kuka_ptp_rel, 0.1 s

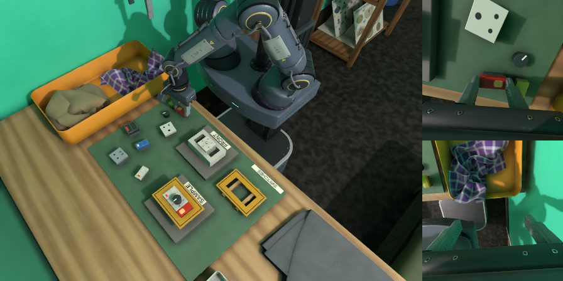R joints -8 -16 -12 107 -23 87 -3, 282 -341 270, 0 0 -100, 0 -100 0, 110. L joints -37 44 2 107 -24 45 67, 364 -37 43, 0 0 -100, 16 -99 0, 44. Torso joints 429. Base. Camera 745 537 866, -37 -40 -84, -74 67 0

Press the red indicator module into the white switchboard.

L: PTP_REL {A1 -0.25, A2 -1.31, A3 0.36, A4 -0.57, A5 0.68, A6 1.90, A7 -0.20}
L: GRIP(34.0)
